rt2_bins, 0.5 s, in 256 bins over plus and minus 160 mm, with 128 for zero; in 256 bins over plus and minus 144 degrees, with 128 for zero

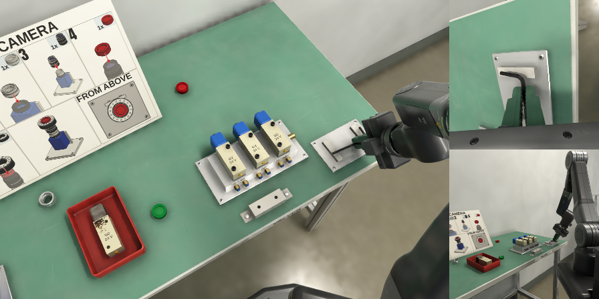R 508 40 849, 37 33 -87, -65 -57 -50, 4. Base. Camera 25 233 1594, 46 12 -88, 25 -97 -1

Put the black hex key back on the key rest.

0 127 129 123 129 129 129 254 128 128 128
